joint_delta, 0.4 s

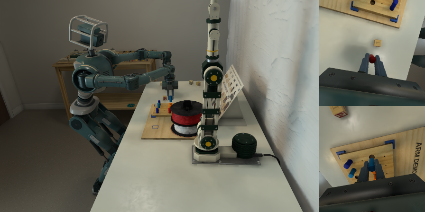R joints 88 12 -87 61 -93 92 -41, 569 -63 84, 0 -2 -100, 100 0 0, 17. L joints 87 40 -80 84 -79 83 -46, 532 149 123, 1 -34 -94, -100 0 -1, 16. Torso joints 298. Base. Camera 692 -1630 786, -12 89 -44, 99 10 -6

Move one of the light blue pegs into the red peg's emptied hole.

R485499493498491482499483 L500500500500500500500484 B500500500
